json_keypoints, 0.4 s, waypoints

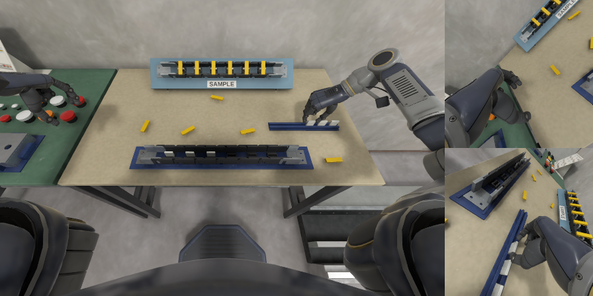R 525 -335 890, 0 1 -100, 0 100 1, 19, tips 15 23 124, 15 70 125, 6 44 74, -10 40 66, -21 39 60. L 433 436 1032, 0 0 -100, -98 17 0, 64, tips 15 -7 125, 24 -86 126, 6 -86 126, -10 -40 66, -21 -40 59. Base. Head 0 58. Camera 102 0 1370, 53 0 -85, 0 -100 0
{"right": {"points": [524.4, -335.5, 1010.0, 524.8, -354.3, 889.9, 524.8, -315.4, 890.1], "thumb": [14.8, 23.0, 124.2], "index": [15.1, 70.2, 125.4], "middle": [6.4, 43.6, 74.0], "ring": [-9.5, 39.9, 65.8], "little": [-21.0, 38.7, 59.8]}, "left": {"points": [432.9, 435.9, 1152.2, 391.3, 443.5, 1032.3, 474.2, 428.8, 1032.2], "thumb": [14.9, -7.3, 124.5], "index": [23.8, -86.4, 125.5], "middle": [6.2, -86.4, 125.8], "ring": [-9.7, -40.3, 65.9], "little": [-21.5, -39.5, 59.4]}, "base": [0.0, 0.0, 0.000], "head": [0.002, 1.013]}

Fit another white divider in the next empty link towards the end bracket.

{"right": {"points": [523.4, -334.1, 1007.3, 523.9, -350.5, 887.2, 524.0, -316.7, 887.4], "thumb": [14.8, 28.0, 124.2], "index": [15.1, 65.2, 125.4], "middle": [6.2, 43.9, 74.2], "ring": [-9.6, 39.8, 65.7], "little": [-20.8, 38.6, 59.9]}, "left": {"points": [432.8, 436.0, 1152.2, 391.2, 443.4, 1032.3, 474.3, 428.8, 1032.2], "thumb": [14.9, -7.5, 124.5], "index": [23.8, -86.6, 125.5], "middle": [6.1, -86.6, 125.9], "ring": [-9.7, -40.3, 66.0], "little": [-21.3, -39.5, 59.4]}, "head": [-0.001, 1.010]}
